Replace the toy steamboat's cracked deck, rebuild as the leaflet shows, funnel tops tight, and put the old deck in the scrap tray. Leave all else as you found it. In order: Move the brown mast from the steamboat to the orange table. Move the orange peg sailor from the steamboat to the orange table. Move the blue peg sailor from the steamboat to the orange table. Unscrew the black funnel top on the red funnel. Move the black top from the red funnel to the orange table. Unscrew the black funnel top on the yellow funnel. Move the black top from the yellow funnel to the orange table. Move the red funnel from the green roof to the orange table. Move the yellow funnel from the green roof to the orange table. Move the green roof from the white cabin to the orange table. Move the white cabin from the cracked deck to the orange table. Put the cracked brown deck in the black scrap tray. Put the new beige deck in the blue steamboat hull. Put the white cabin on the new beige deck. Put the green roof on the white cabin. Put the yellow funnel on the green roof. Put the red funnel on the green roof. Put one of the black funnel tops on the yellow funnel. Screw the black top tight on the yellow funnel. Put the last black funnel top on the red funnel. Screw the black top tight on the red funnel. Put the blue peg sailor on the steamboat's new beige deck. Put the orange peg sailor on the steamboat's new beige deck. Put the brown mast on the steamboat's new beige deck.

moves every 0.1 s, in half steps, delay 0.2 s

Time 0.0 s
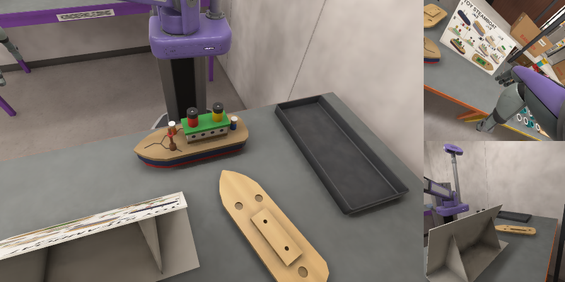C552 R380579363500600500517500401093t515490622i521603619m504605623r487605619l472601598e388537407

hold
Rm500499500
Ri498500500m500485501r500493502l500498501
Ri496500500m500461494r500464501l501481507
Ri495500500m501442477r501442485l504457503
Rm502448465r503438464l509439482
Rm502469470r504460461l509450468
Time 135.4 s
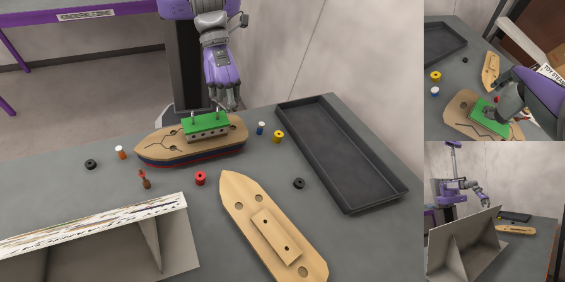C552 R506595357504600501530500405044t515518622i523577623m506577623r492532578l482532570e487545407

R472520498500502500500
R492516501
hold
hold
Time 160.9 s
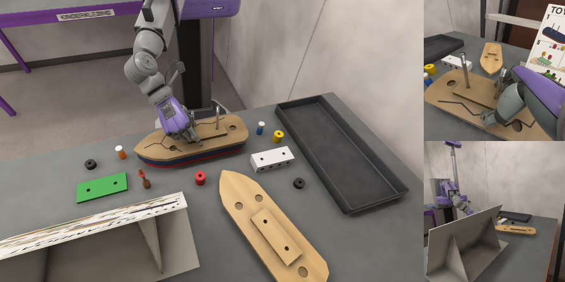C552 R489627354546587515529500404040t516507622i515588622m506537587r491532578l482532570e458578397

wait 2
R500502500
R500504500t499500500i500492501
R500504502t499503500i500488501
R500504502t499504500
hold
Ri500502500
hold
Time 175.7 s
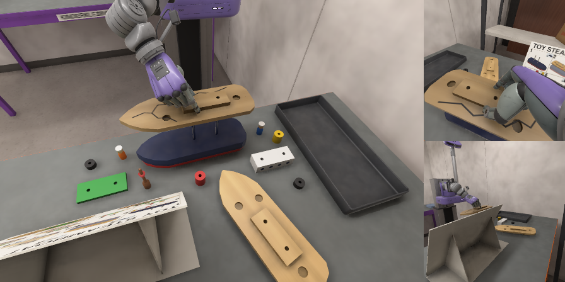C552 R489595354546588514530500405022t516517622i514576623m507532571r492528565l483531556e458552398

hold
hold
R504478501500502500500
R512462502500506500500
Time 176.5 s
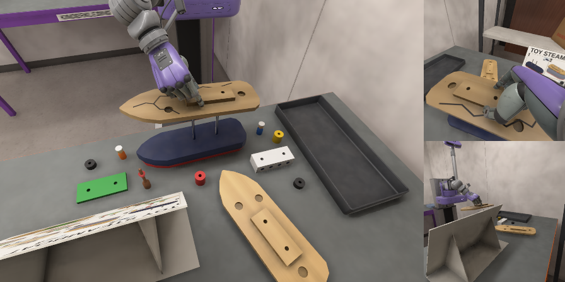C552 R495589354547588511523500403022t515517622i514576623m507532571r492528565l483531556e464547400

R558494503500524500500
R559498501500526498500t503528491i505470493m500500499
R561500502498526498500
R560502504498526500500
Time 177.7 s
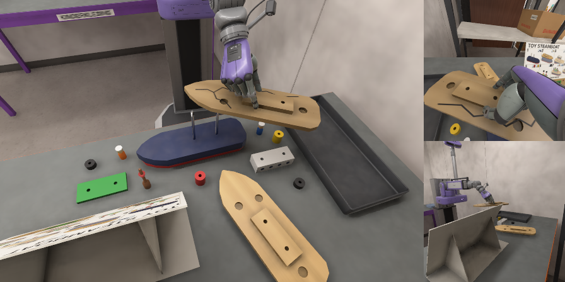C552 R531591353546588486471500404022t516517622i515576623m507532570r492528565l483531556e505548412

R558508503500526500500
R561508502500526500500
R561510502500524500500
R559510501500524498500
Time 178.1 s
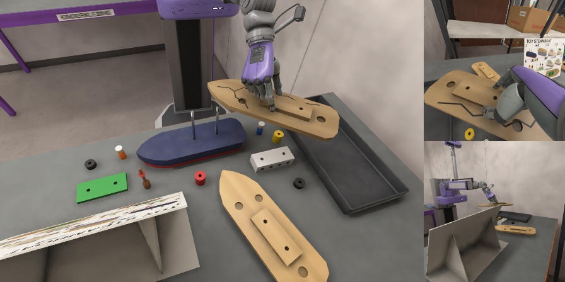C552 R543593353543588479454501411022t517517622i515576623m507532570r492528565l483531556e521550413

R558510503500526498500
R558510503500526500500
R559512501500524500500
R559514501500524500500
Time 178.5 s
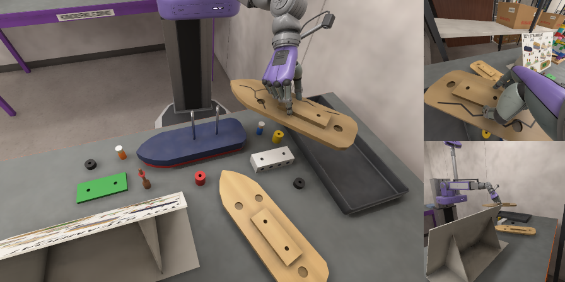C552 R555596353539588471439501420022t517517622i515576623m507532570r492528565l483531556e536553413

R559514501500524498500
R558512503500524498500
R558514503500524500500
R559516501500526500500
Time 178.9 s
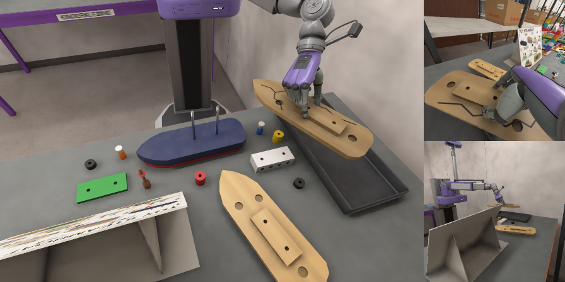C552 R568600353534587465427501432022t517517622i515576623m507532570r492528565l483531556e553556411

R559518501500526500500
R559518501500524500500
R559520501500524500500
R559522501500524498500t504529491i503471494
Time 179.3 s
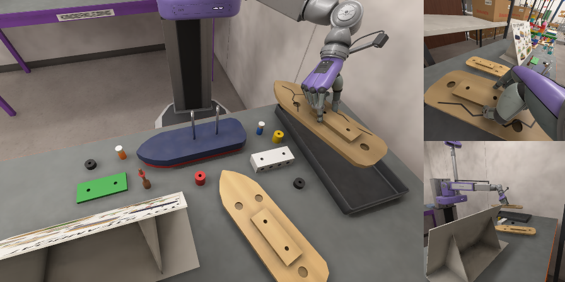C552 R580604352527587460416501446022t517517622i515576623m507532570r492528565l483531556e570560409

R560526504500524498500
R558532503500524498500
R552542502500522500500
R542548501500518500500
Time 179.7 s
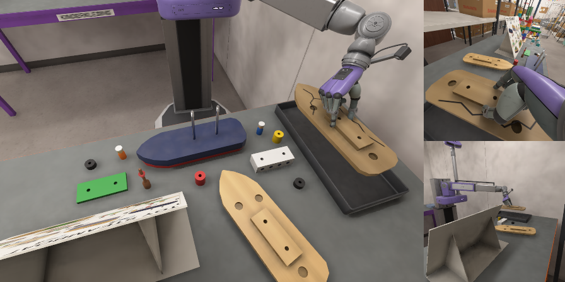C552 R592610352520587455408502461022t519517622i514576623m507532570r492528565l483531556e587565406

R526540502500512500500
R510526502
R498510502
Rt501528491
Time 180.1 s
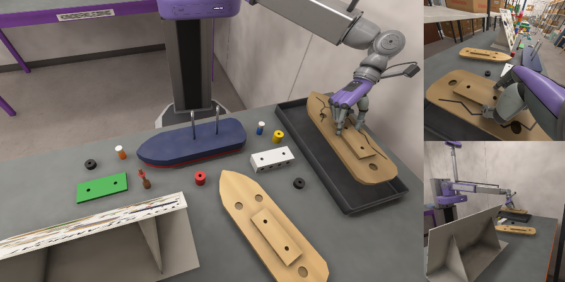C552 R598619352516587454405501470022t519517622i514576623m507532570r492528565l483531556e596573403

hold
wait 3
Rt500528491
R498494502
hold
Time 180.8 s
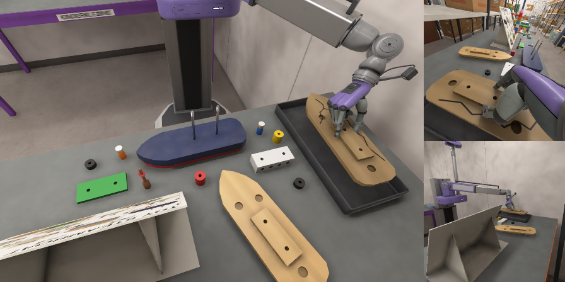C552 R598620352516587454405501470022t519517622i514576623m507532570r492528565l483531556e596573403

R498494502
hold
hold
R497506504498498502500
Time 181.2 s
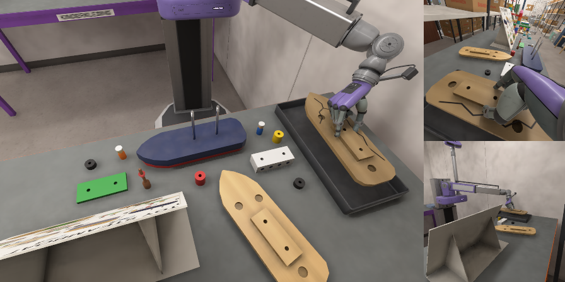C552 R598619352516587454405501470022t517518622i514576623m507532570r492528565l483531556e596573403

R497518506497494506500
R497536506
R497548504
R498548502
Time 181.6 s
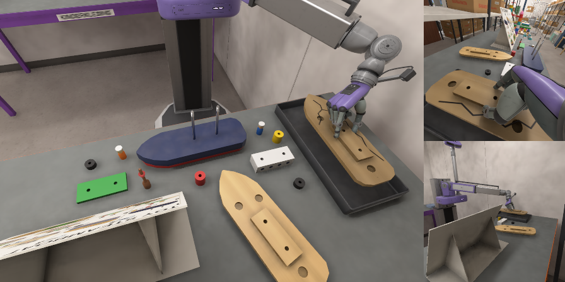C552 R597622352515587453405499467022t517518622i514576623m507532570r492528565l483531556e596577404

R498542502
R498534502
R498530502
R498516502
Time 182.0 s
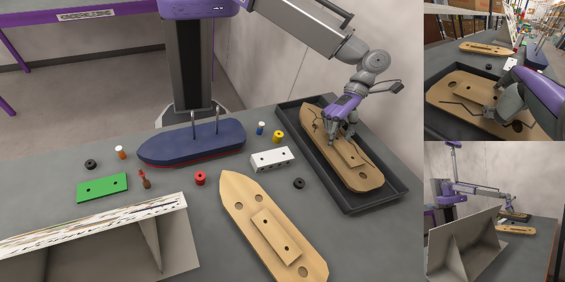C552 R597632352515587453406499467022t517518622i514576623m507532570r492528565l483531556e596586404

R498502502
hold
hold
R498498502
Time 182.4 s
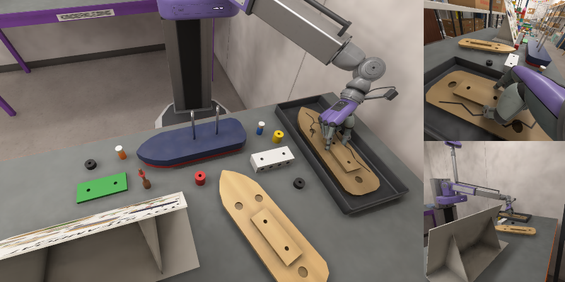C552 R597636352515587453406499467022t517518622i514576623m507532570r492528565l483531556e596588404

R498500502
R498504502
R498504502
R498504502
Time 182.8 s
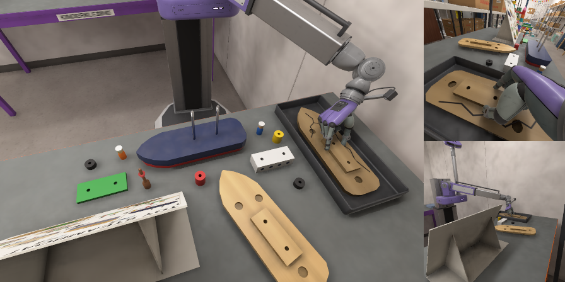C552 R597637352515587453406499467022t517518622i514576623m507532570r492528565l483531556e596589404

R498504502
R498504502
R498494502
R498494502t500528491i505470493
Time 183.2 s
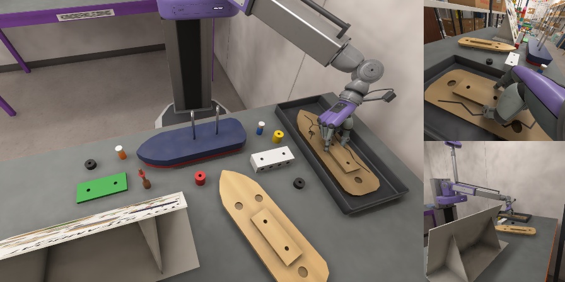C552 R597638352515587453406499467022t517518622i514576623m507532570r492528565l483531556e596590404

hold
hold
hold
hold
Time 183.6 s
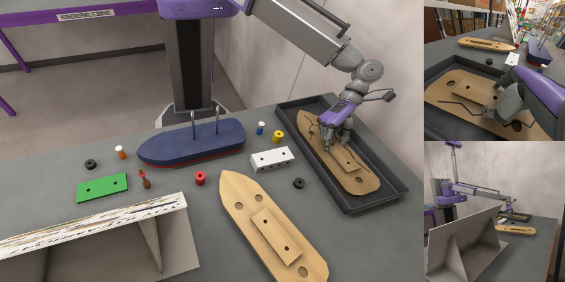C552 R597638352515587453406499467022t517518622i516576623m507532570r492528565l483531556e596590404

Rt500517496i501482497
Rt500503500i500497500r500500499
R498494502t500499500i500501500r500500499
Rr499500500
R500494502t500499500r499500500
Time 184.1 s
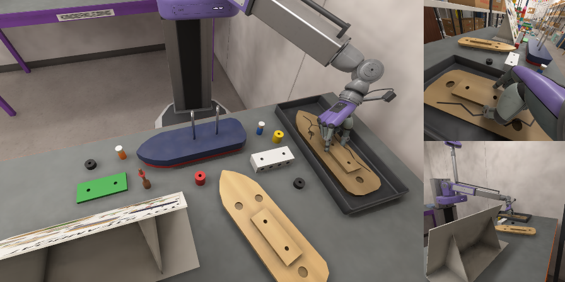C552 R597638352515587453406499467023t517517622i516578623m507532570r492528565l483531556e596589404

R500494502i501500500r500500499
Rt500496500i500503500r500500499
Rt500493500i500508500m500501507r500500503l500500502
Rt499492500i498511499m500501511l500500509
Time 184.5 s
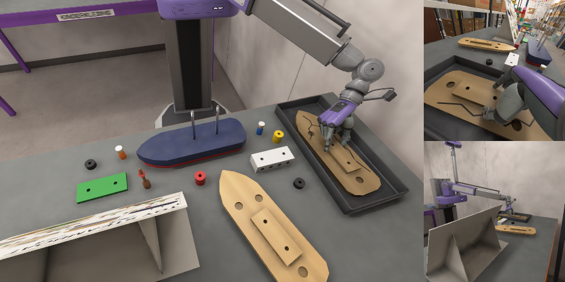C552 R597637352515587453406499467026t516515622i517579623m507532570r491528565l483531556e596589404

Ri499507499m499503513r500502509l500500507
Ri499502499m499503510l500501510
R498488500r500501504
R498470500m500501504r500501503
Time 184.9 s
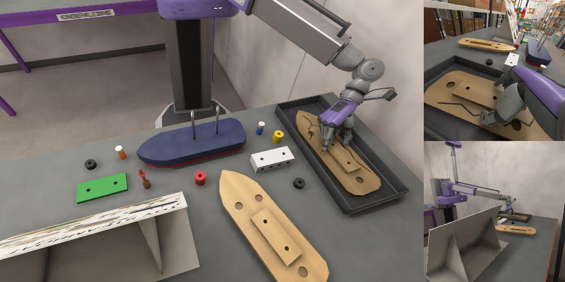C552 R598637352515587453406499467039t516507622i516589622m506534581r492529572l483530563e597589404

R494450499m500501502r500501503l500502504
R490438496l500501502
R475438480498498500500l500501502
R451444454500494500500
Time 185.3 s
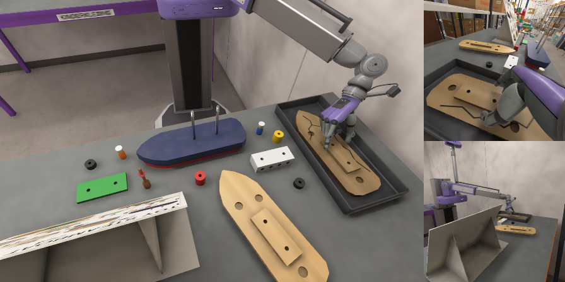C552 R597630352515587453406499467040t515507622i515588622m506536586r492531578l482532569e596582404

R430458432500492500500
R419470422500490500500
R418480420500490500500
R416486420500490498500
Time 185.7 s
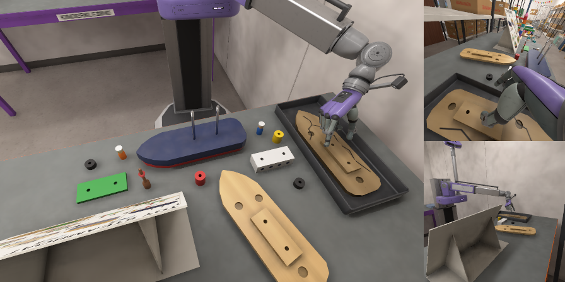C552 R587621342517587454407499463041t515507622i515588622m506536587r492531578l482532570e584574395

R414492419498490498500
R414494419498490500500
R414496419498492500500
R416496420500492500500
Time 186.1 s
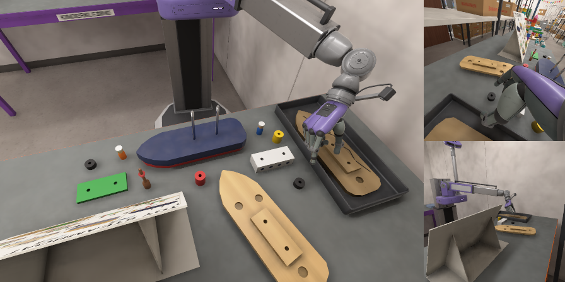C552 R571619326521587456410500457041t515507622i515588622m506536587r492531578l482532570e567573381

R416498420500490500500
R416502418500490500500
R414506417498490500500
R416512420498492498500
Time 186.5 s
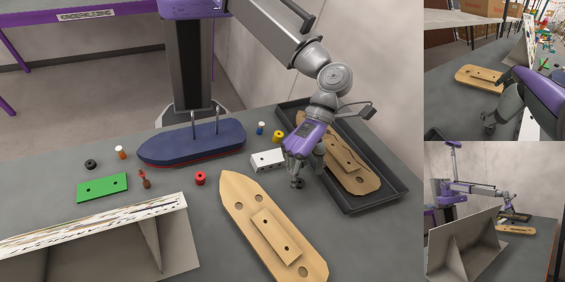C552 R554619310523588458413500451041t515507622i515588622m506536587r492531578l482532570e551573367

R422522429498492500500
R438536443500494500500
R459540463500496500500
R481532483
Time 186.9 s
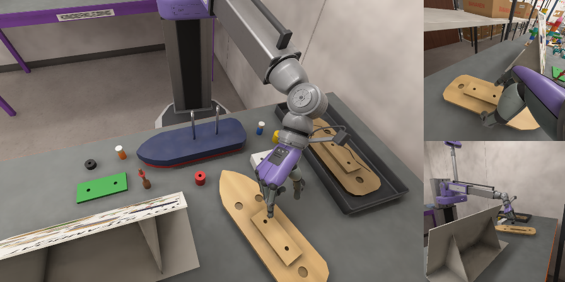C552 R538622294526587459416500446041t515507622i515588622m506536587r492531578l482532570e536577355

R494518497
hold
hold
R498498502
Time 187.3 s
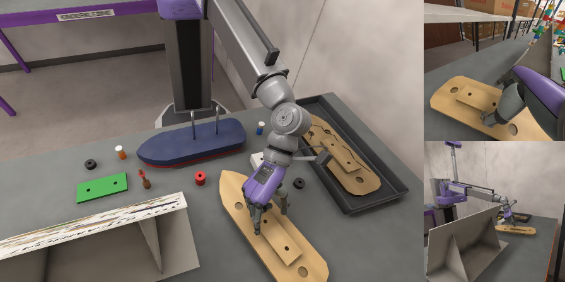C552 R535628291527587460417500445041t515507622i515588622m506536587r492531578l482532570e534581352

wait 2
R498500502
R498504502
R498508502
R498510502
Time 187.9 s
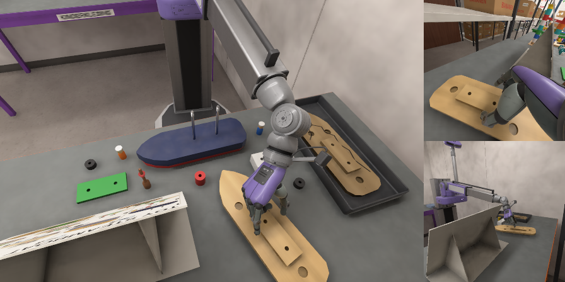C552 R535629291527587460417500445041t515507622i515588622m506536587r492531578l482532570e534582352

R497510504
R497508504
R498508502
R498510500
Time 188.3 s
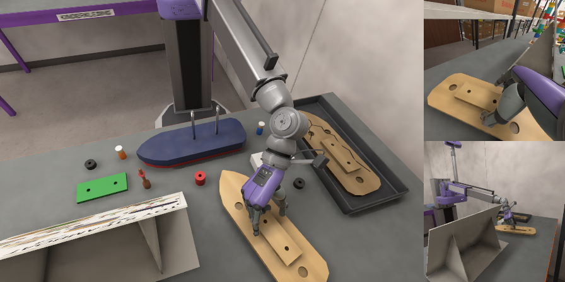C552 R535632291527587460417500445041t515507622i515588622m506536587r492531578l482532570e534584353

R498510502
R498510502
R498508502
R498506502
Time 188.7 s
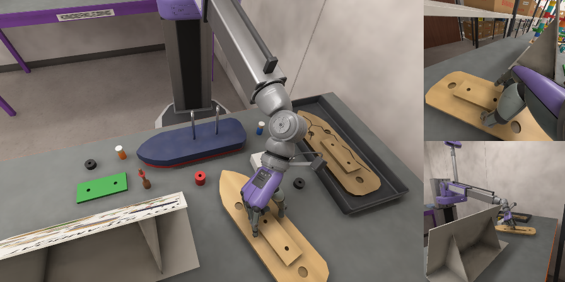C552 R535634291527587459417500445041t515507622i515588622m506536587r492531578l482532570e534586352

R498504502
R500504502
R500506502
R498506502
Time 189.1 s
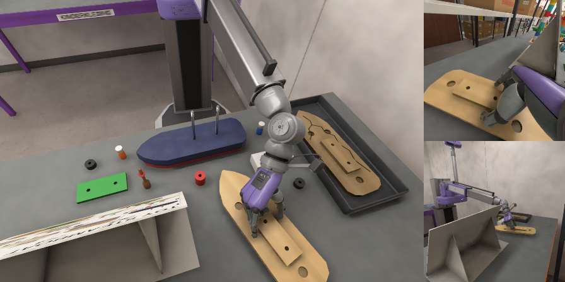C552 R535635291527587459417500445041t515507622i515588622m506536587r492531578l482532570e534588352

R498496500
Rt498500501
hold
hold
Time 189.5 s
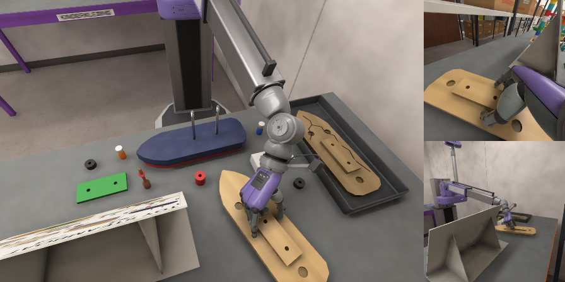C552 R535635291527587460417500445041t516507622i515588622m506536587r492531578l482532570e534588352

hold
Rt499500499
R498500502
R498504502
R498504502t499502500i499488501
Rt499504500i499486501
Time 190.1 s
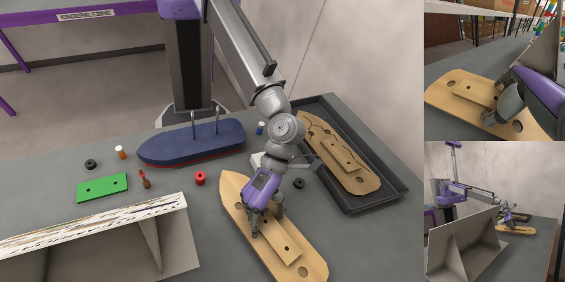C552 R535636291527587460417500445041t516507621i515588622m506536587r492531578l482532570e534588352

Ri500488501
Ri500494500
Ri501500500
Rt498504500i500502500
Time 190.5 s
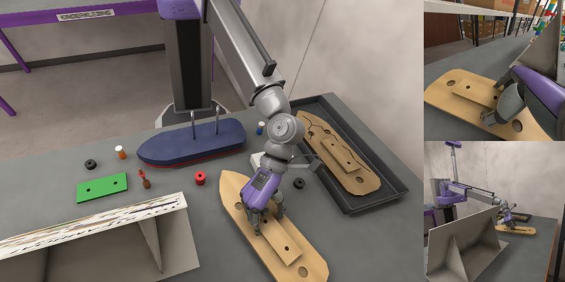C552 R535636291527587460417500445034t517508622i515578623m506536587r492531578l482532570e534588352

Rt498504500
Rt498504500
Rt498505500i500501500
Rt498505500i500501500
Rt498505500
Rt498505500i500501500
Rt498505500i500501500
Rt498505500
Rt498505500i500501500
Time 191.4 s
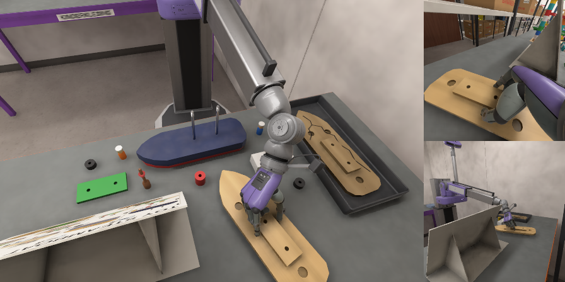C552 R535636291527587460417501445032t518513622i515583623m506536587r492531578l482532570e534588352

Ri500501500
Rt498502500i500501500
Rt498510498i500491500m500499499r500500498l501500500
Rt499522495i501478498m500498496r500499496l501499497
Rt500531491i503469495l501499496
Rm500498496r500499496l501499496
R498502502t501531491i504470494m501498496r500499496l502499496
Rm501498496r500499496l502500496
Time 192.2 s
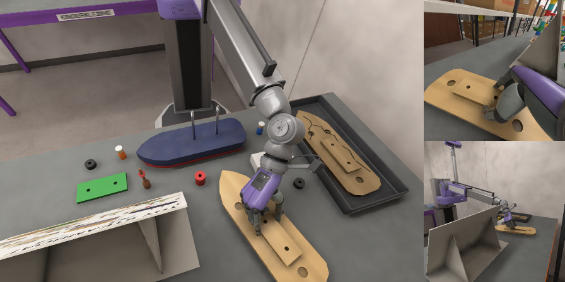C552 R535636291527587460417500445023t517518621i515577623m506535583r492530575l483531567e534588352

Rm500499496r500499496l501500496
Ri502470493m500499496r500499496l501500496
R498496500m500499496r500499496l500500497
R498484500m500499496r500499496l500500497
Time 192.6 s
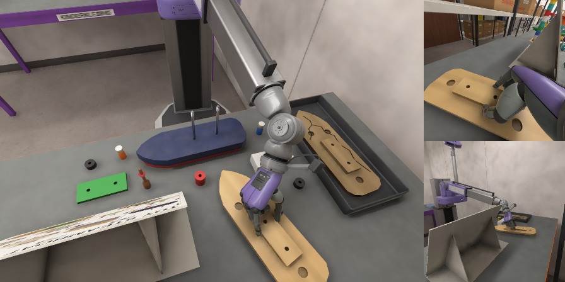C552 R535636291527587460417500445021t518519622i517577623m507533578r492529571l484531561e534588352

R495466503500498500500m500499496r500499496
R488442514498492500500m500500496r500500496l500500498
R479428527498486502500
R472428536500480502500
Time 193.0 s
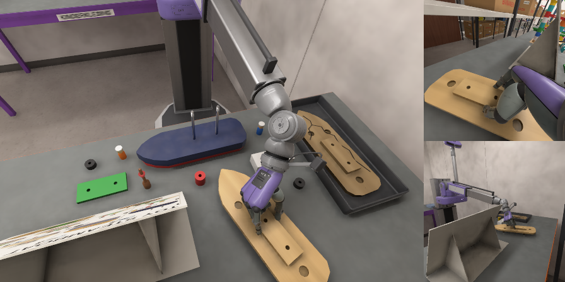C552 R534631292528587460418500443021t516518622i515577623m507532573r492528567l484531558e532583354

R467438539500478500500t503530490m500501498r500500497
R465448541500476500500
R465454541500476500500
R465456541498476500500
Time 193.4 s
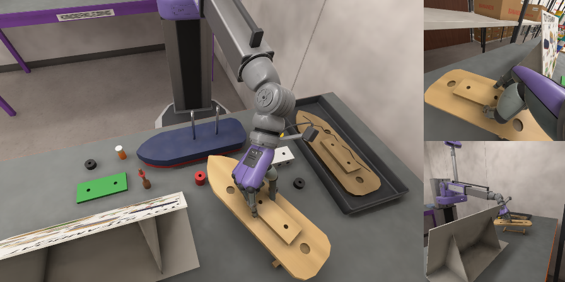C552 R529619299533588464427500432021t516518622i515577623m507532571r492528565l483531556e523573362

R465458543498474500500
R467462543500474500500
R467464541500476500500
R467464541500476500500t504530490
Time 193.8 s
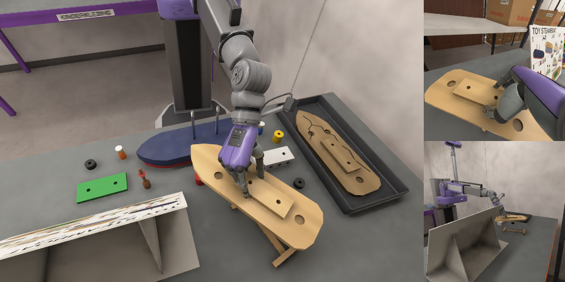C552 R523611308538588470440499420021t516518622i515577623m507533570r492528565l483531556e511566371

R465464541500476500500
R465466543500474498500
R465468543500474498500
R467468543500474500500
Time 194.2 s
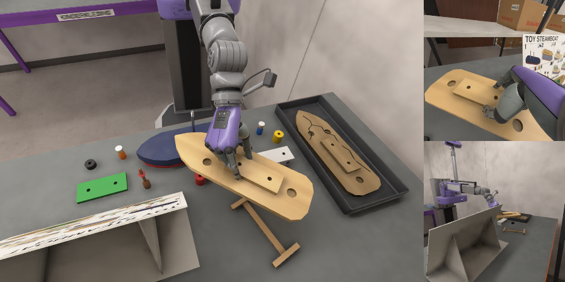C552 R517605316543588477454499411021t517518622i515577623m507533570r492528565l483531556e500561379

R467468541500476500500
R467470541500476500500
R467470543500476500500
R467470543500474500500
